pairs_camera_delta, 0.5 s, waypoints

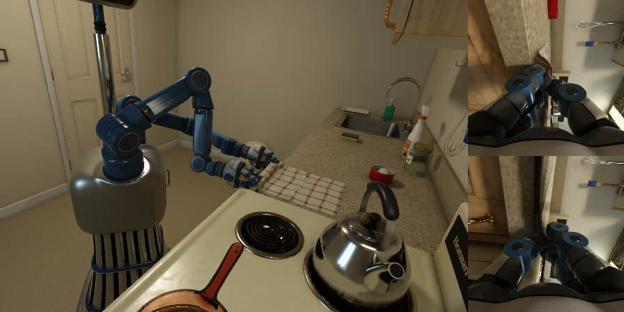R 74 90 946, 93 28 -25, 16 -89 -42, 0, tips 0 -7 116, 16 9 120, -17 8 120. L 171 26 1109, 88 33 -34, 16 -89 -44, 0, tips 0 6 116, 16 -9 120, -16 -9 120. Camera 471, 8 -91 -40

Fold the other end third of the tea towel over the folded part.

R: position x=-1 y=+7 z=+3 rotation rx=+0.7 ry=-0.6 rz=+1.5 grip=+1 thumb thumb_x=+0 thumb_y=+8 thumb_z=-5 index index_x=+0 index_y=-7 index_z=-3 middle middle_x=+1 middle_y=-6 middle_z=-4 | L: position x=+0 y=+7 z=+3 rotation rx=+1.2 ry=-1.0 rz=+2.4 thumb thumb_x=+0 thumb_y=-9 thumb_z=-6 index index_x=-2 index_y=+7 index_z=-3 middle middle_x=+1 middle_y=+6 middle_z=-3
